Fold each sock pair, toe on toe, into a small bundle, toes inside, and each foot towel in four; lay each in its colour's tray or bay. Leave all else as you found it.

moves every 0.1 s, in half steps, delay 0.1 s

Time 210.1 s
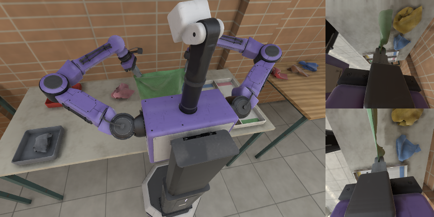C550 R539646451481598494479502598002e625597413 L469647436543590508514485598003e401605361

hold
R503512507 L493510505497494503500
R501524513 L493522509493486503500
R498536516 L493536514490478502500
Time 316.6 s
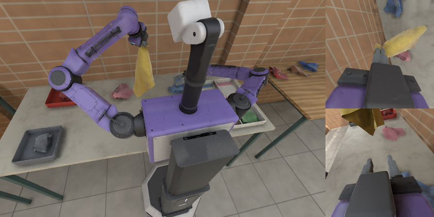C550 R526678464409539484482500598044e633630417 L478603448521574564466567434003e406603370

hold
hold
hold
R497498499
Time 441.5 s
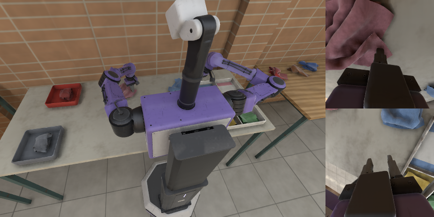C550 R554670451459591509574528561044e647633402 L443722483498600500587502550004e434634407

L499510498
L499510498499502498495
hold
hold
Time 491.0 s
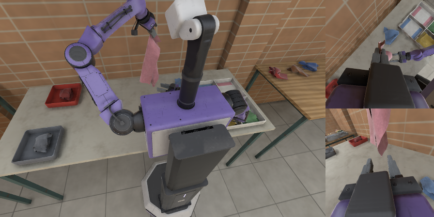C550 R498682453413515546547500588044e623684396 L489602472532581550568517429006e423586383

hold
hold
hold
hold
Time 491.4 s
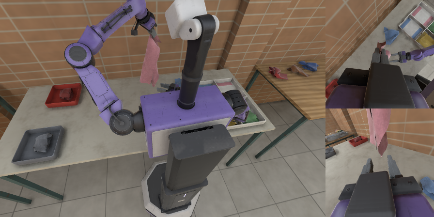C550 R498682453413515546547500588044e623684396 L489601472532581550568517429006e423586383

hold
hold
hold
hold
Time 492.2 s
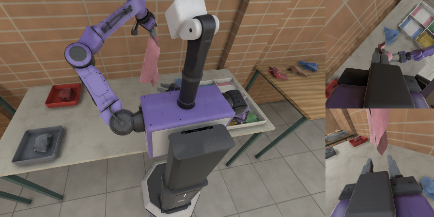C550 R498682453413515546547500588044e623684396 L489601472532581549568517429006e423586383

hold
hold
hold
hold
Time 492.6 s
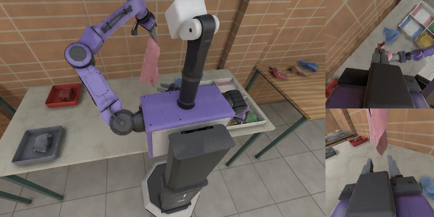C550 R498682453413515546547500588044e623684396 L489601472532581550568517429006e423586383

hold
hold
hold
hold
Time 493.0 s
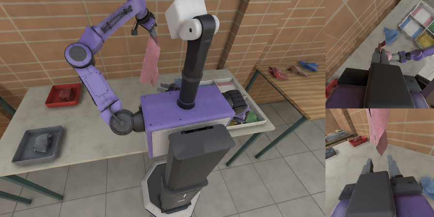C550 R498682453413515546547500588044e623684396 L489601472532581550568517429006e423586383

hold
hold
hold
hold
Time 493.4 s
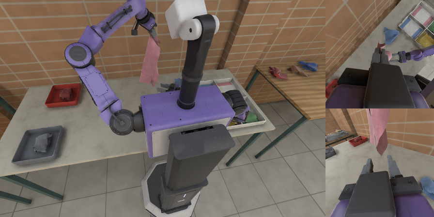C550 R498682453413515546547500588044e623684396 L489601472532581550568517429006e423586383

hold
hold
hold
hold
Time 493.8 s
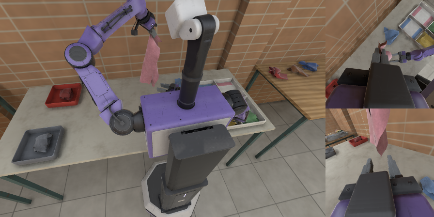C550 R498682453413515546547500588044e623684396 L489601472532581550568517429006e423586383

hold
hold
hold
hold
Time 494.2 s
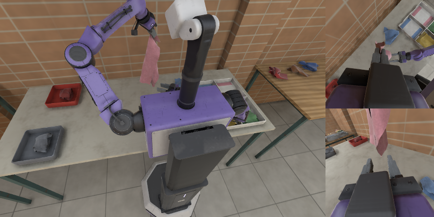C550 R498682453413515546547500588044e623684396 L489601472532581550568517429006e423586383

hold
hold
hold
R493502505498502496500
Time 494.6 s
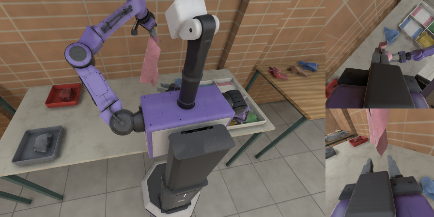C550 R498682453413515546547500588044e623684396 L489601472532581550568517429006e423586383

R487504510498504494500
R479504513495504493500
R476506514495506493500
R472506516495506493500
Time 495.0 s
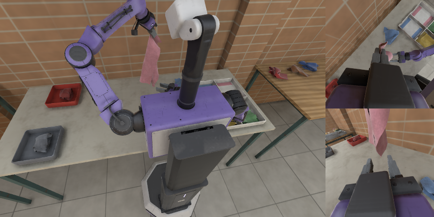C550 R497682454414517547548500588044e621685398 L489601472532581550568517429006e423586383

R471506518497506493500
R472506520497506493500
R472508520494506492500
R473508520494506492500
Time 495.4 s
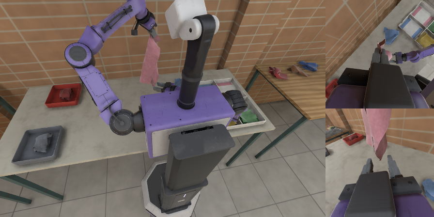C550 R491683457416522550551500586044e614688400 L489601472531581550568517429006e423586383

R476508516494506492500
R483504511497506493500
R490502506497504493500
R495500504498504494500
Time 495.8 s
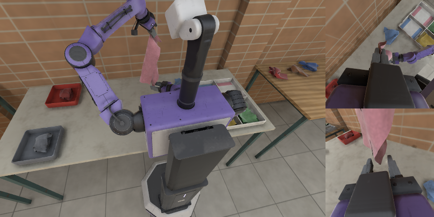C550 R487685460419528552554500584044e608689403 L489602472531581550568517429006e423586383

R498500501
hold
hold
hold
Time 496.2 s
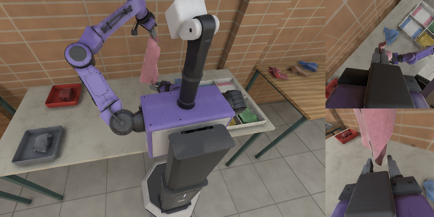C550 R486685461421530553556500583044e606690404 L489601472532581550568517429006e423586383

hold
hold
hold
R500500500500500500503
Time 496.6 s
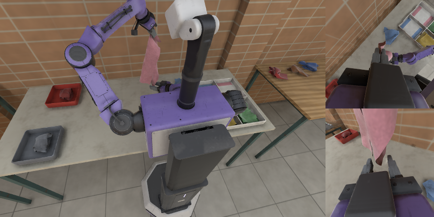C550 R486685461421530553556500583044e606690403 L489601472531581550568517429006e423586383

R495504504
R490508508500500500494
R489510511
R489510509
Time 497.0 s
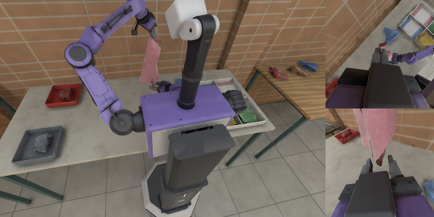C550 R486685461421530553556500583045e605690404 L489601472532581550568517429006e423586383

hold
hold
R500500500
R500500500500500500490
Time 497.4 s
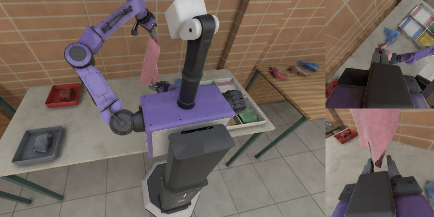C550 R484687463421530553556500583041e604690404 L489601472532581550568517429006e423586383

hold
hold
hold
R500500500500500500490
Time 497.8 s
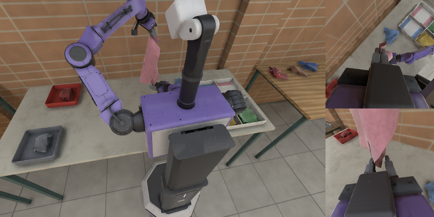C550 R484687463421530553556500583031e604690404 L489601472532581550568517429006e423586383

hold
R500500500500500500490
hold
hold
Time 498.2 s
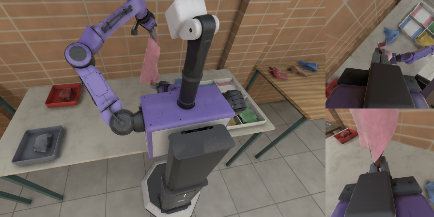C550 R484687463421530553556500583011e604690404 L489601472532581549568517429006e423586383

hold
hold
hold
hold
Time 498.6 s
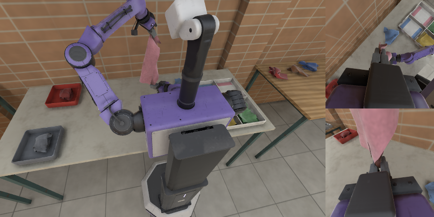C550 R484687463421530553556500583011e604690404 L489601472532581550568517429006e423586383

hold
hold
hold
hold
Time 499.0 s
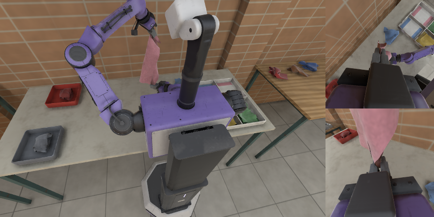C550 R484687463421530553556500583011e604690404 L489601472532581550568517429006e423586383

hold
hold
hold
hold
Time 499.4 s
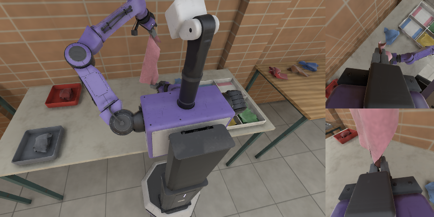C550 R484687463421530553556500583011e604690404 L489601472532581550568517429006e423586383

hold
hold
hold
hold
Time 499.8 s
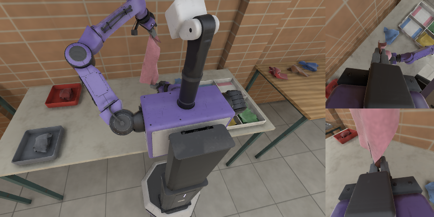C550 R484687463421530553556500583011e604690404 L489601472532581550568517429006e423586383

hold
hold
hold
hold
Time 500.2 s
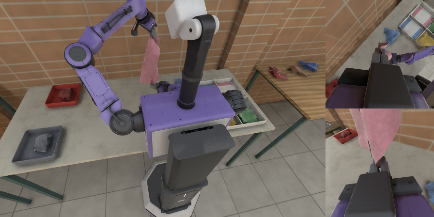C550 R484687463421530553556500583011e604690404 L489601472532581550568517429006e423586383

hold
hold
hold
hold
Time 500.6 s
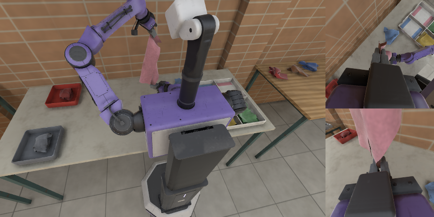C550 R484687463421530553556500583011e604690404 L489601472532581550568517429006e423586383

hold
hold
hold
hold
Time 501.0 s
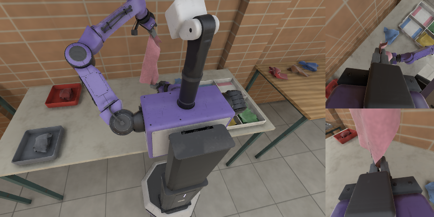C550 R484687463421530553556500583011e604690404 L489601472532581549568517429006e423586383

hold
hold
hold
hold
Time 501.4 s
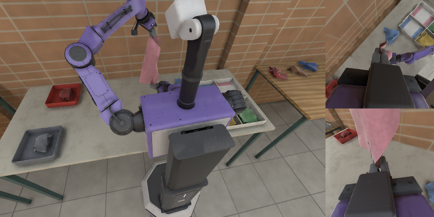C550 R484687463421530553556500583011e604690404 L489601472532581550568517429006e423586383

hold
hold
hold
hold
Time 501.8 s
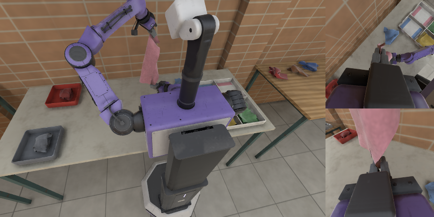C550 R484687463421530553556500583011e604690404 L489601472532581549568517429006e423586383

hold
hold
hold
hold
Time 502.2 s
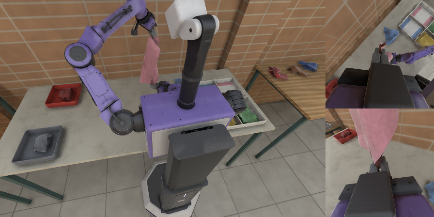C550 R484687463421530553556500583011e604690404 L489601472532581550568517429006e423586383

hold
hold
hold
hold
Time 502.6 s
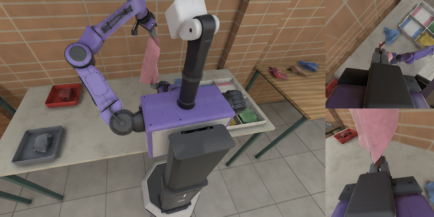C550 R484687463421530553556500583011e604690404 L489601472532581550568517429006e423586383

hold
hold
hold
R500498500500500500495
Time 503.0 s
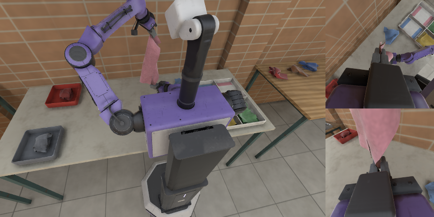C550 R484687463421530553556500583011e604690404 L489601472531581550569517429006e423586383

R500500500500500500495
hold
hold
hold
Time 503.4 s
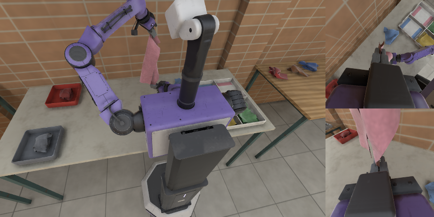C550 R484687463421530553556500583007e604690404 L489601472532581549568517429006e423586383

hold
hold
hold
hold
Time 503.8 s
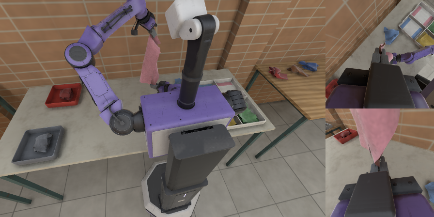C550 R484687463421530553556500583007e604690404 L489601472532581550568517429006e423586383

hold
hold
hold
hold
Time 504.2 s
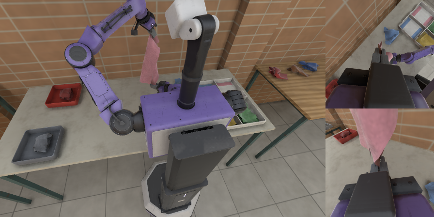C550 R484687463421530553556500583007e604690404 L489601472532581550568517429006e423586383

hold
hold
hold
hold
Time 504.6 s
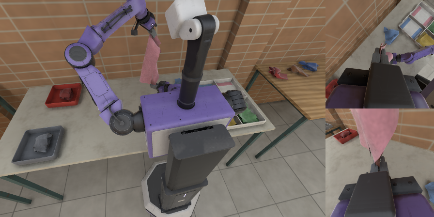C550 R484687463421530553556500583007e604690404 L489601472532581550568517429006e423586383

hold
hold
hold
hold
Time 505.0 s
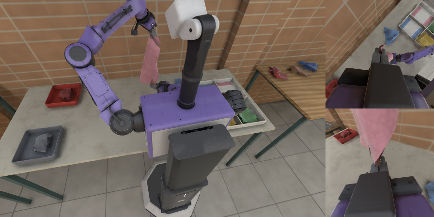C550 R484687463421530553556500583007e604690404 L489601472532581550568517429006e423586383

hold
hold
hold
hold
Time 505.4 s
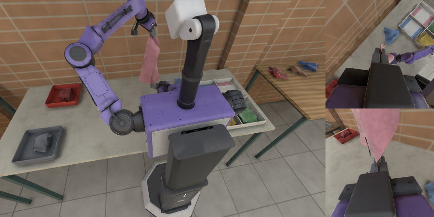C550 R484687463421530553556500583007e604690404 L489601472532581550568517429006e423586383

hold
hold
hold
hold
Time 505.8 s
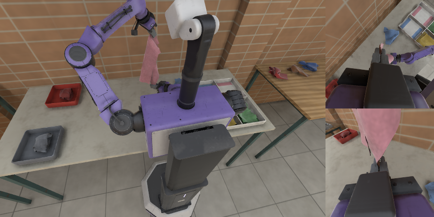C550 R484687463421530553556500583007e604690404 L489601472532581550568517429006e423586383

hold
hold
hold
hold
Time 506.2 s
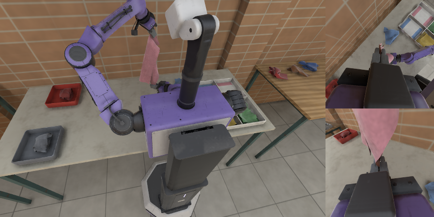C550 R484687463421530553556500583007e604690404 L489601472532581550568517429006e423586383

hold
hold
hold
hold
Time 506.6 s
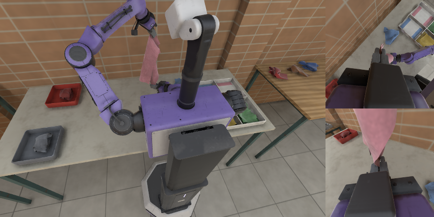C550 R484687463421530553556500583007e604690404 L489601472532581550569517429006e423586383

hold
hold
hold
hold
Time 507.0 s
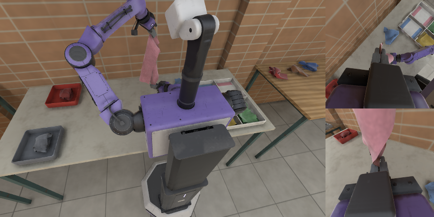C550 R484687463421530553556500583007e604690404 L489601472532581550568517429006e423586383

hold
hold
hold
hold
